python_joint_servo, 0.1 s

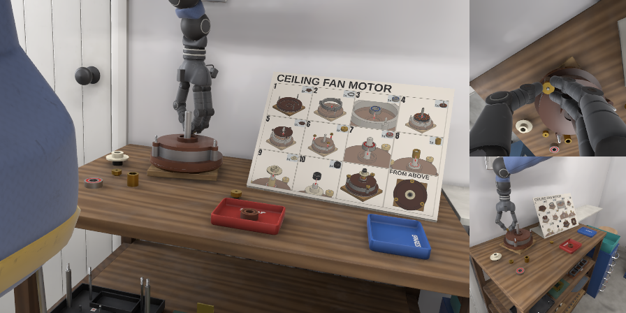R joints 109 4 -131 70 -58 30 -82, 936 16 101, 1 0 -100, -49 -87 0, 12, tips 0 -20 176, 15 13 178, -15 14 177. Torso joints 684. Base. Camera -189 -428 350, 93 26 -26, 29 -96 7
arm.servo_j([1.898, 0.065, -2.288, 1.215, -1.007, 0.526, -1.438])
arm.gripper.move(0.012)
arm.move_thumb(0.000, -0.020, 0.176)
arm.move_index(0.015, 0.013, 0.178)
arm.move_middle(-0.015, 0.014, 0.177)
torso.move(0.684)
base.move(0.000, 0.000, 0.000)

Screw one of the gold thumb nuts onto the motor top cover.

arm.servo_j([1.852, 0.091, -2.184, 1.189, -1.115, 0.461, -1.034])
arm.gripper.move(0.000)
arm.move_thumb(0.000, -0.010, 0.172)
arm.move_index(0.015, 0.003, 0.174)
arm.move_middle(-0.015, 0.005, 0.174)
